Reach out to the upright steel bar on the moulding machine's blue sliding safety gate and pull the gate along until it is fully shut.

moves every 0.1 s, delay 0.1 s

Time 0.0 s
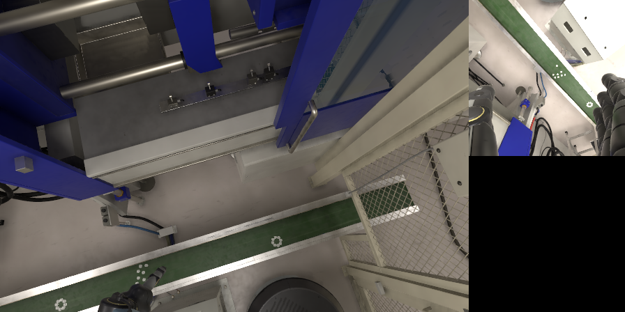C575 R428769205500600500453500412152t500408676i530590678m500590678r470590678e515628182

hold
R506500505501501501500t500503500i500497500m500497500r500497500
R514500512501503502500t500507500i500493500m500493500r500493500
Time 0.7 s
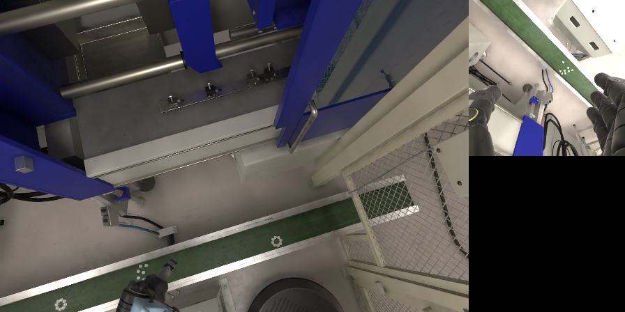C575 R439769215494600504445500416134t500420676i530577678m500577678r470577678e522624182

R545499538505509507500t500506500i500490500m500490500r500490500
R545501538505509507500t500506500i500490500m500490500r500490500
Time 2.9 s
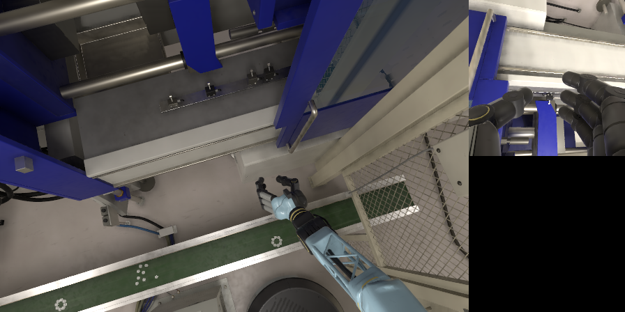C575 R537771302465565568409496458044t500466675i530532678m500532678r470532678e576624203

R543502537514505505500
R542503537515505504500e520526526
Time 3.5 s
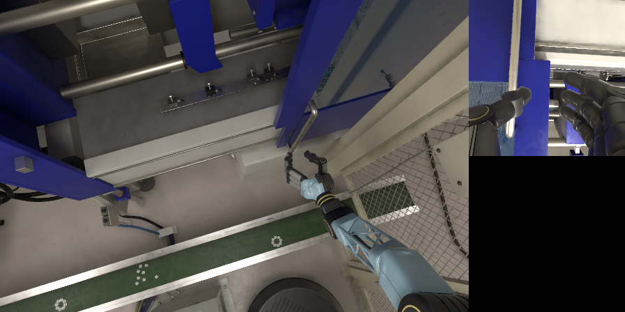C575 R561771324468541585406499465046t500464676i530534678m500534678r470534678e586636215

R538503534515504504500
R530503526512503503500
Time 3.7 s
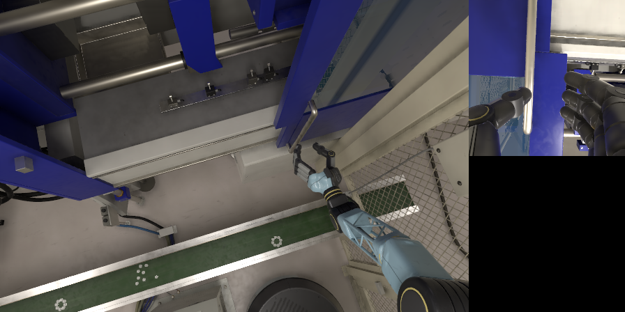C575 R571772333470529591405500469046t500464676i530534678m500534678r470534678e593646223

R517501516508502502500
R506500507
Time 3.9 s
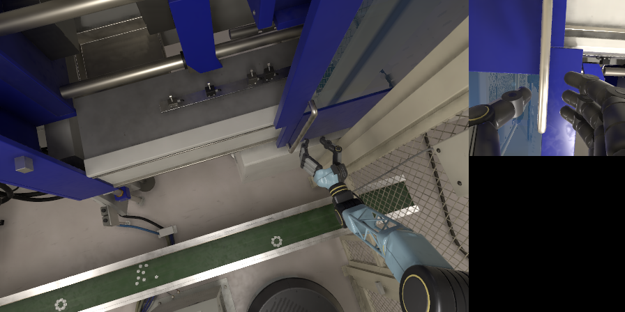C575 R575772337471523593405500470046t500464676i530534678m500534678r470534678e595650225

hold
hold
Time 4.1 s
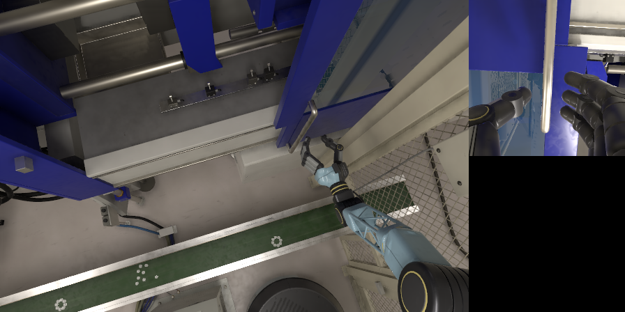C575 R576772337471522593405500470046t500464676i530534678m500534678r470534678e595651226

hold
R496501510504500501500t500501500i500499500m500499500r500499500
R492503521508500503500t500504500i500496500m500496500r500496500
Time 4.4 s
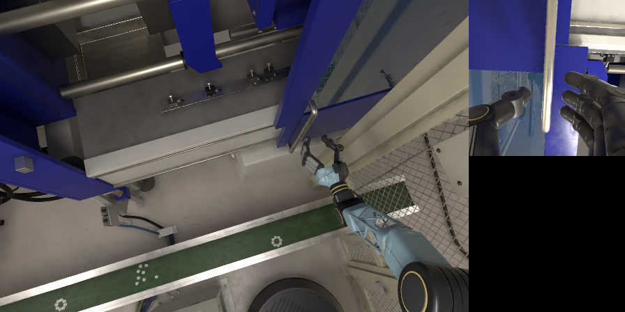C575 R576772337471522593404500470046t500464676i530534678m500534678r470534678e595652226

R488507532512500504500
R487508536513500504500t500504500i500496500m500496500r500496500e501543523
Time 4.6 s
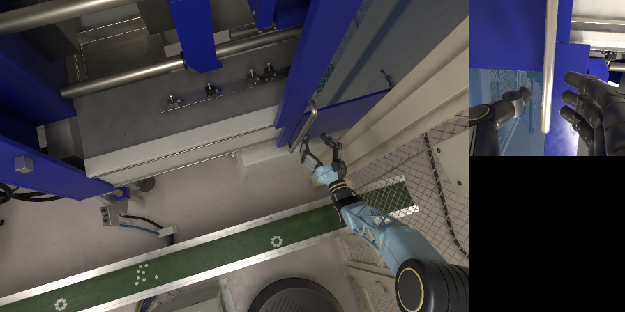C575 R574772341471517594405500470044t500465676i530532678m500532678r470532678e595655228

R489507533511500503500t500504500i500496500m500496500r500496500e501540520
R491505528508500502500t500504500i500496500m500496500r500496500e499531515
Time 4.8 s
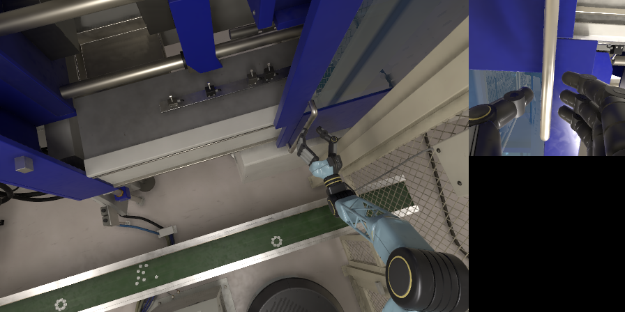C575 R572774348470508595405500470039t500468675i530530678m500530678r470530678e595664233

R493503521505500501500t500504500i500496500m500496500r500496500
R495502514t500504500i500496500m500496500r500496500
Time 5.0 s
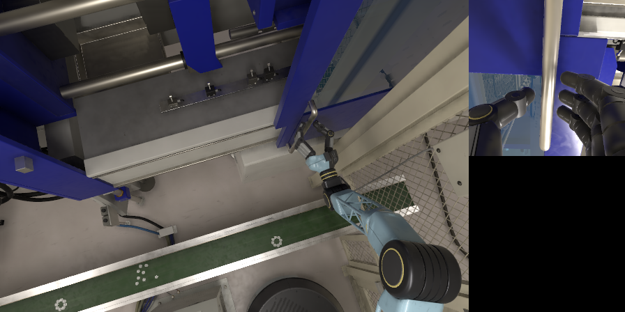C575 R570775354470502595405500470034t500470675i530527678m500527678r470527678e595670236

R498500506t500504500i500496500m500496500r500496500
Rt500504500i500496500m500496500r500496500
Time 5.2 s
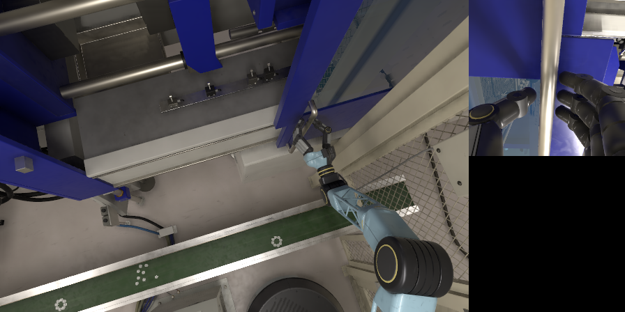C575 R569775358470500595405500470029t500472675i530525678m500525678r470525678e594673238

R500499500t500504500i500496500m500496500r500496500
Rt500504500i500496500m500496500r500496500
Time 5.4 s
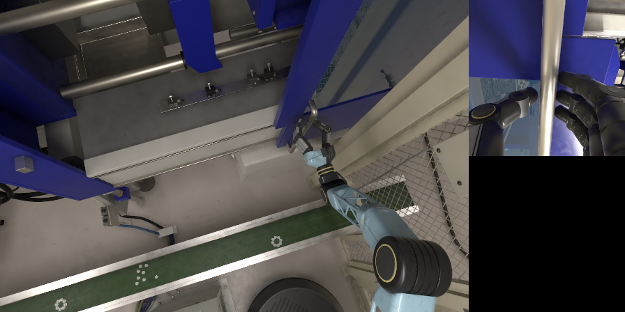C575 R569775358470500595405500470025t500475675i530523678m500523678r470523678e594673238

Rt500504500i500496500m500496500r500496500
Rt500504500i500496500m500496500r500496500
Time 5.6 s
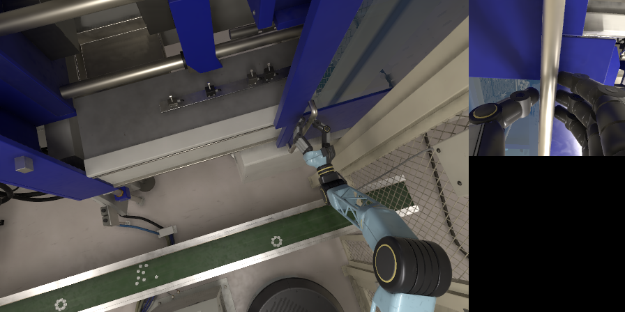C575 R569775358470500595405500470019t500478675i530520678m500520678r470520678e594673238

Rt500504500i500496500m500496500r500496500
Rt500504500i500496500m500496500r500496500
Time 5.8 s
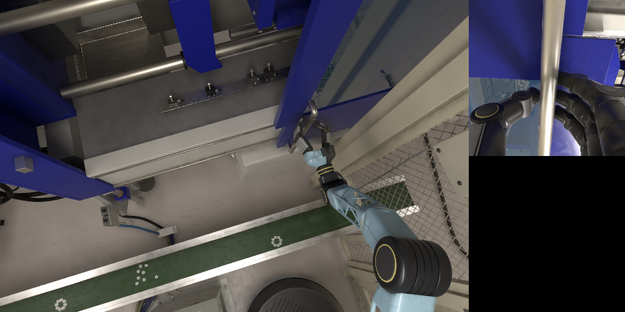C575 R569775358470500595405500470014t500480675i530517678m500517678r470517678e594673238

Rt500504500i500496500m500496500r500496500
Rt500504500i500496500m500496500r500496500
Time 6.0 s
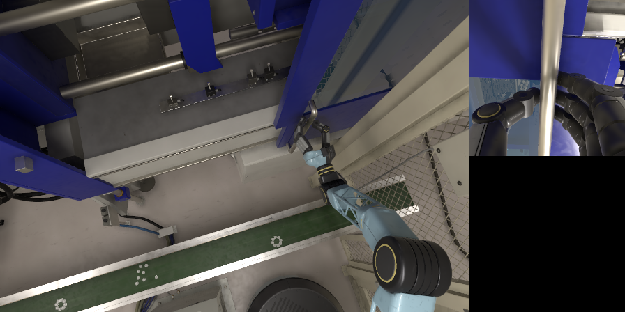C575 R569775358470500595405500470010t500482675i530515678m500515678r470515678e594673238

R496499498t500504500i500496500m500496500r500496500
R490500496t500499500i500496500m500496500r500496500
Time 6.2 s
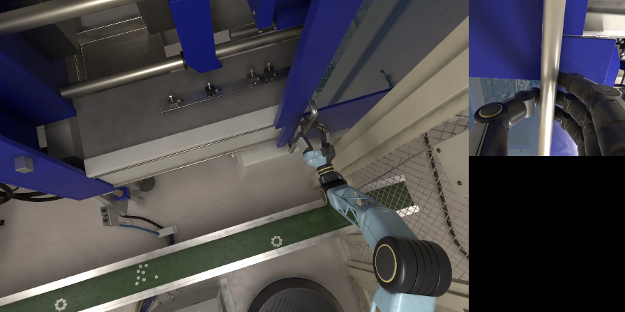C575 R569775358470500595405500470006t500484676i530513678m500513678r470513678e594673238

R478500493i500495500m500495500r500495500
R464500489i500495500m500495500r500495500
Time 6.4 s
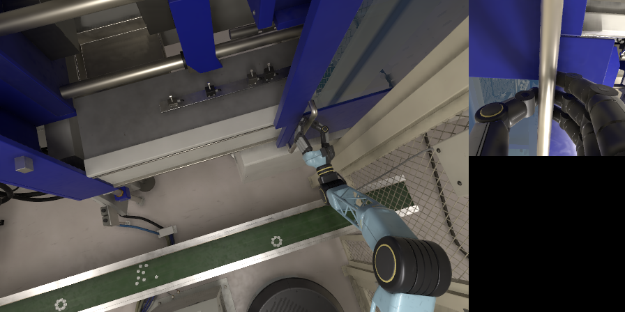C575 R568775358470500595405500470006t500481677i530511678m500511678r470511678e593673238

R449499484t500513496i500498499m500498499r500498499e477494500
R434499480t500529490i500495497m500495497r500495497e471494500
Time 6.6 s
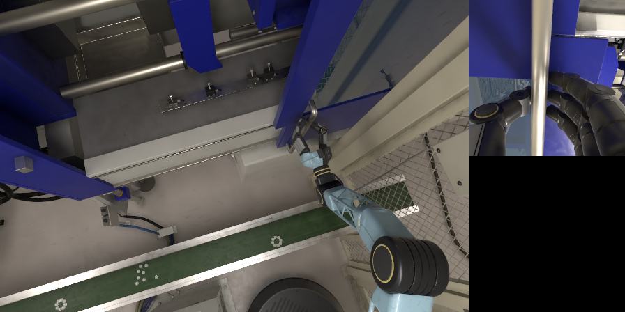C575 R565775357471500596404500471015t500470679i530508678m500508678r470508678e591672238

R425499478t500542484i500492495m500492495r500492495e466495501
R420499477e462496501
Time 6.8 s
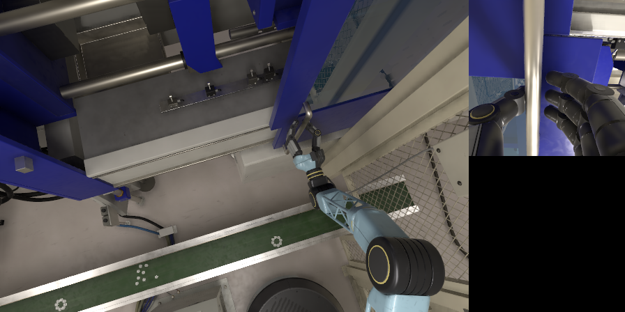C575 R554775353471500596404500471016t500465679i530505676m500505676r470505676e584671238

R421499476t500538485i500496498m500496498r500496498e462497500
R428499475t500531487e463498499
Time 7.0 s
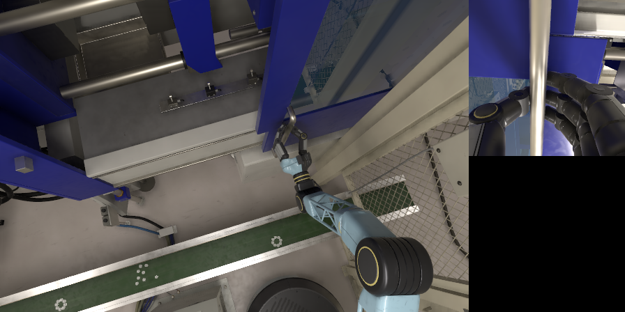C575 R538775349470500595405500470003t500478677i530504675m500504675r470504675e577670238

R435500476t500524490i500494497m500494497r500494497e465498498
R441500476t500519492i500492496m500491496r500491496e466499498
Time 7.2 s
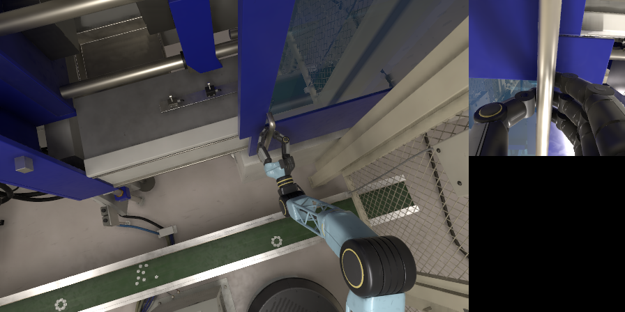C575 R527775346469500595405500469000t500485675i530506676m500506676r470506676e573670238

R443499476e467500497
R441499475e467500497
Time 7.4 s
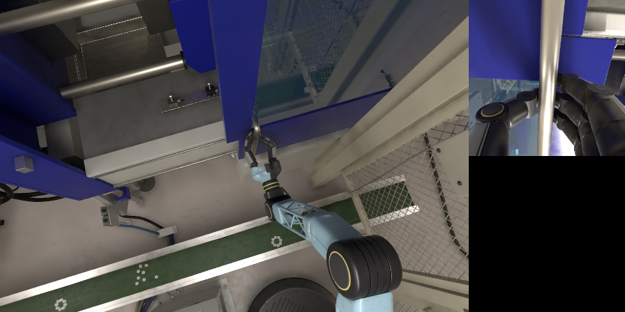C575 R513775342470500596404500470000t500486675i530506676m500506676r470506676e563670237

R436499474t500520490i500494497m500494497r500494497e465502496
R429500472e461503495
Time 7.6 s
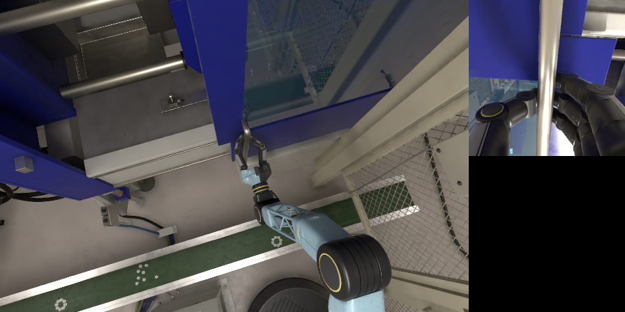C575 R504775340471500596404500471000t500484675i530505676m500505676r470504676e558671237

R427500471e460505494
R426499470e460506493
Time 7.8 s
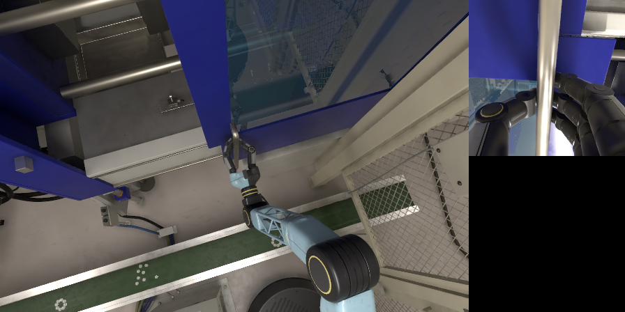C575 R493775336471500596404500471000t500484675i530504675m500505676r470504676e551672236

R429500471e460507492
R433500472e461508492
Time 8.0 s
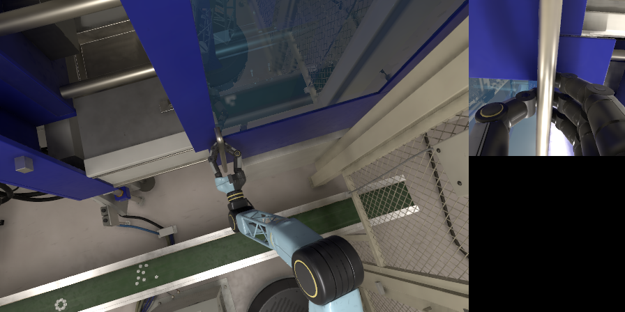C575 R479775332470500595405500470000t500485675i530505675m500505676r470504676e543674235

R437499473e463508491
R437499473e464508490
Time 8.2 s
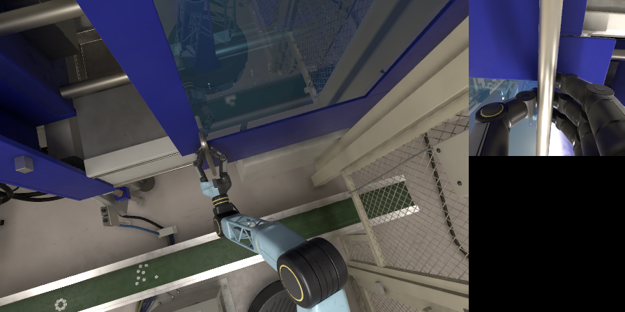C575 R467775328470499595405500470000t500485675i530505676m500505676r470505676e536675233

R436499472e463510489
R434499471e462511488
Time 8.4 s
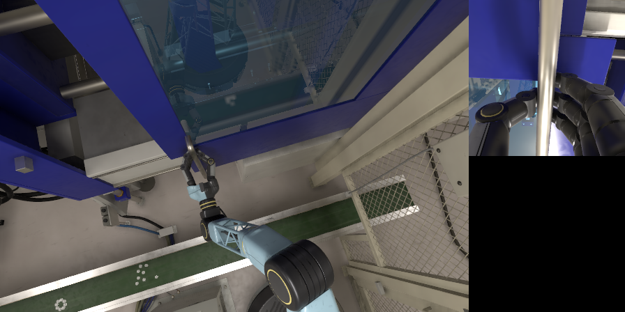C575 R456775325471500596404500471000t500485675i530505675m500505676r470505676e530678231

R432499470e462512487
R432499470e461513486
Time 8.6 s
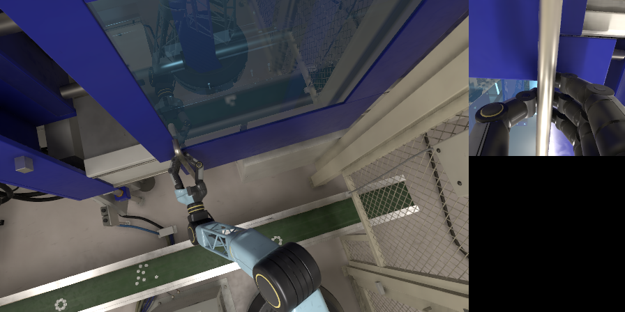C575 R445775322471499596404500471000t500485675i530505675m500505676r470505676e523680229

R432499470e461515484
R433499470e462517483
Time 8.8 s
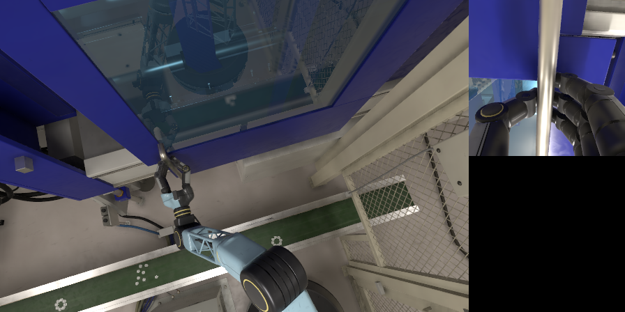C575 R435775319471499596404500471000t500485675i530505675m500505676r470505676e520682228

R433499470e462518482
R434499470e462519481
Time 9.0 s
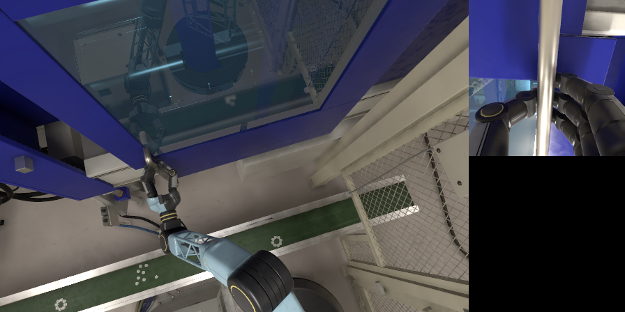C575 R423775315471499596404500471000t500485675i530505675m500505676r470505676e513685225

R434499470e462520480
R434499471e463523478
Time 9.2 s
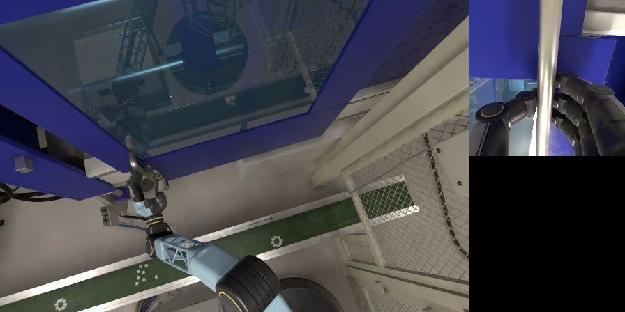C575 R412775312471500596404500471000t500485675i530505675m500505676r470505676e506689222

R439499472e466522478
R446499473e470521479
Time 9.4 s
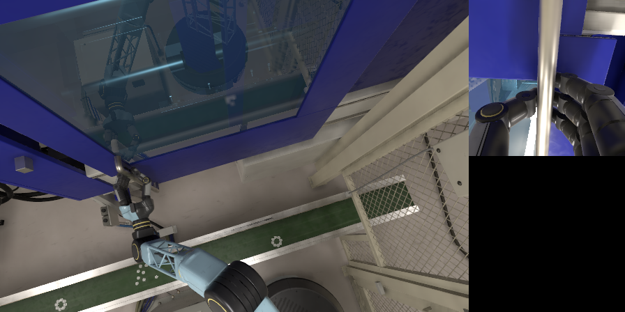C575 R397775307471499596404500471000t500485675i530505675m500505676r470505675e496696217

R457499476e475517482
R466499479e480514485
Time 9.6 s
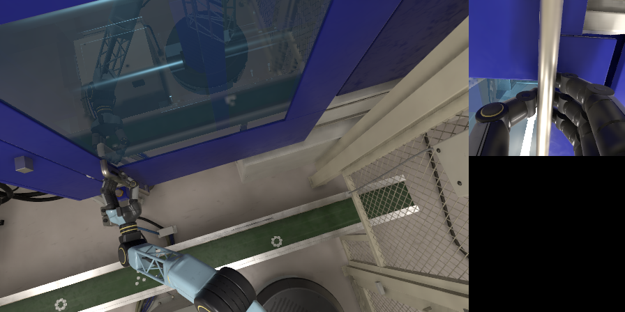C575 R389775305471500596404500471000t500485675i530505675m500506676r470505676e493699215

R474500482
R480500483
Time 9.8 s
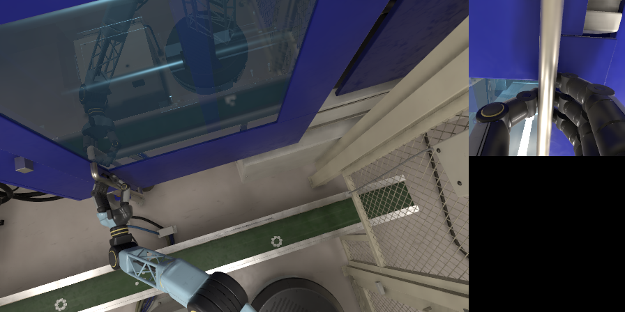C575 R382775303471499596404500471000t500486675i530505676m500506676r470505676e490702212

R484500484
R487500486
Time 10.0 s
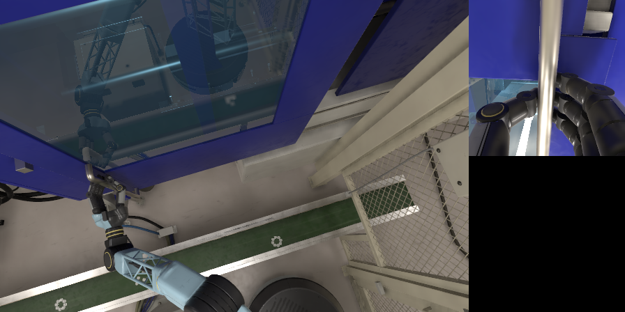C575 R379775302471499596404500471000t500486675i530505676m500506676r470505676e487704210

R489500486
R491500487
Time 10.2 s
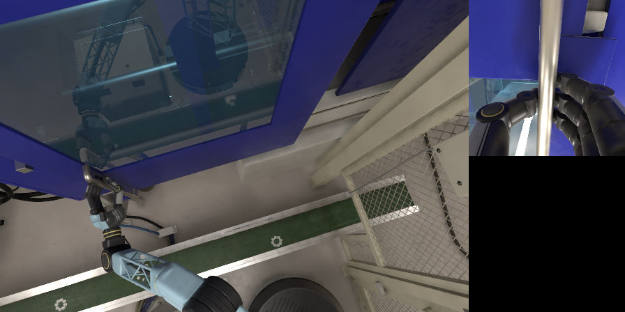C575 R377775301471499596404500471000t500486675i530505676m500506676r470505676e486705209

R491500487
R492499487
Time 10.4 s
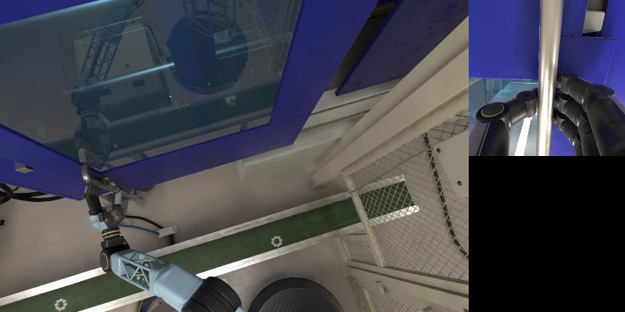C575 R376775301470499596404500470000t500486675i530505676m500506676r470505676e486706209

R492499487
R492499487
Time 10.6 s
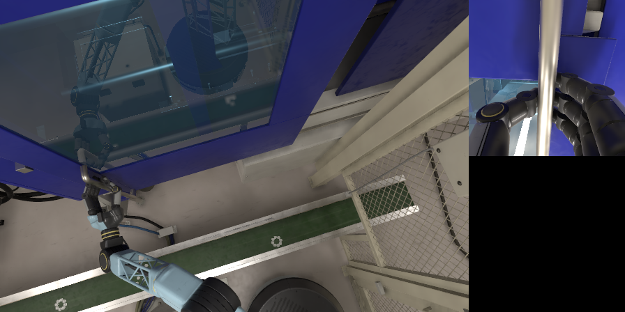C575 R376775301470499596404500470000t500486675i530505676m500506676r470505676e485706209

R491500487
R490500486
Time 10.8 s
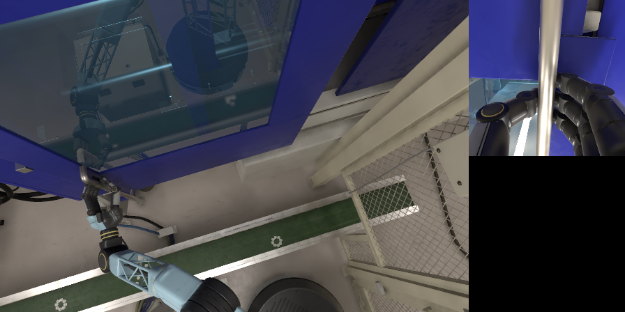C575 R375775300470500595405500470000t500486675i530505676m500506676r470505676e485706208

hold
R493499487
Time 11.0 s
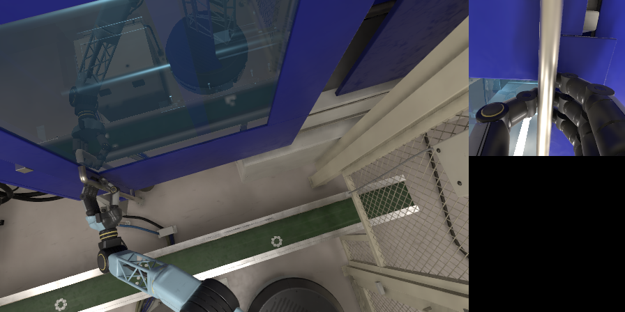C575 R374775300470499596404500470000t500485675i530505676m500506676r470505676e484707208

hold
hold
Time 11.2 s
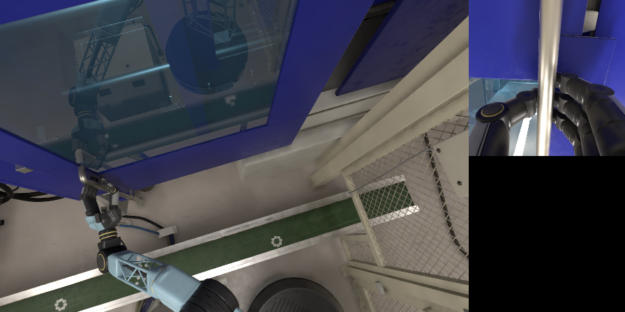C575 R374775300470500596404500470000t500485675i530505676m500506676r470505676e484707207

R499500492t500512495i500497499m500496499r500497499
R504500495499501500500t500502499i500499500m500499500r500499500
R504500495t500499500i500501500m500501500r500501500
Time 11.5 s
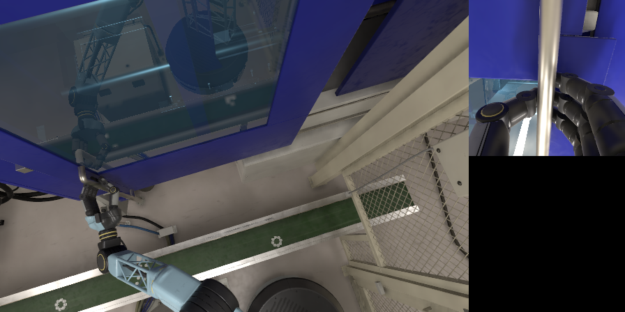C575 R374775300470499595405500470000t500485675i530505676m500506676r470505676e485707208

R503500495
R502500495500500500500t500500499i500500499m500500499r500500499
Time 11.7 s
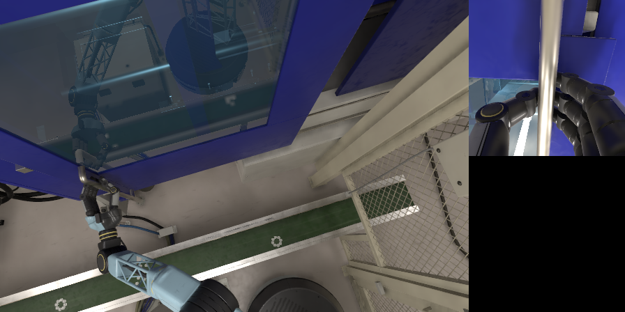C575 R374775300471500596404500471001t500483676i530508677m500508677r470508677e485706208

R502500496t500500499m500500499r500500499
R502500497t500496499i500502498m500502498r500502498
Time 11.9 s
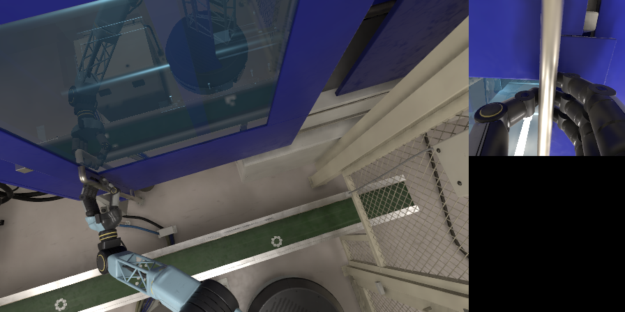C575 R375775300471500596404500471003t500483675i530509677m500509677r470509677e485706208

Rt500491500i500510499m500510499r500510499
Rt500488501i500514500m500514500r500514500
